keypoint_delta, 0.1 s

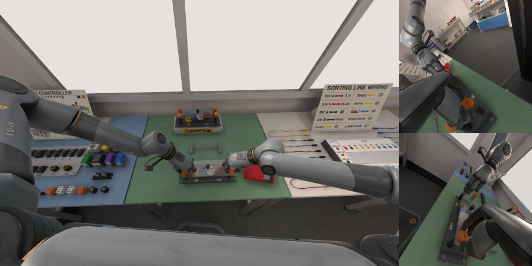R 154 605 255, 0 100 0, -97 0 25, 17, tips 12 29 123, 25 64 124, 6 62 124, -14 43 56. L -69 605 246, 0 100 1, -97 -1 23, 25, tips 17 -24 124, 25 -66 125, 6 -66 125, -13 -40 67. Base. Camera 1505, 0 78 62, 100 0 0

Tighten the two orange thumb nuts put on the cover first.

R500500499485501503515501499t512530488i499484494m500487494r500500500 L499500499518500498484500507t500495500i500499500m500506500r500500500 B500500500
